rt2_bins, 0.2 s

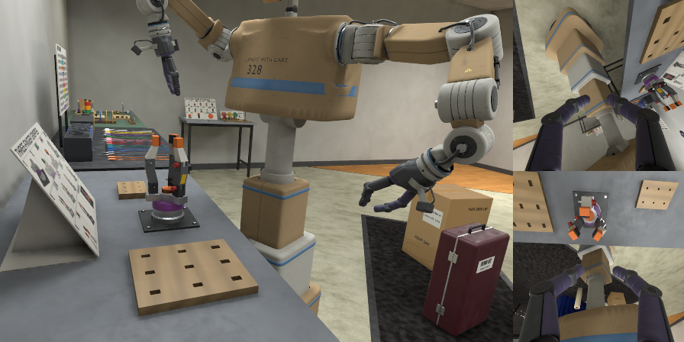R 337 -168 394, -26 10 -96, -46 -89 3, 43, tips 0 -30 146, 0 30 147. L 266 429 188, -19 -67 -72, 74 -57 34, 25, tips 0 21 146, 0 -20 147. Base. Camera 1002 649 422, -78 -58 -24, -61 79 8

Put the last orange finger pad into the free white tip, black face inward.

1 128 128 128 128 128 128 167 128 128 128 128 128 128 128 128 128 128 128 128 205 128 128 128 128 128 128 128 128 128
